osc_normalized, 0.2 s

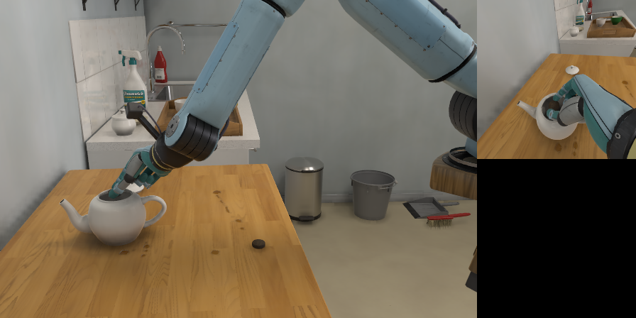R 768 410 112, 45 54 -72, 78 -63 1, 11, tips 16 28 125, 15 64 126, 7 44 67, -10 41 60, -22 41 54. Camera 4 852 455, 65 -69 -32, -73 -69 -1

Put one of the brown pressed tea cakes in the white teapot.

[0.000, 0.000, 0.000, 0.000, 0.000, 0.000, 1.00, -0.003, -0.022, 0.000, -0.003, 0.016, 0.002, 0.000, 0.000, 0.000, 0.000, 0.000, 0.000, 0.000, 0.000, 0.000]
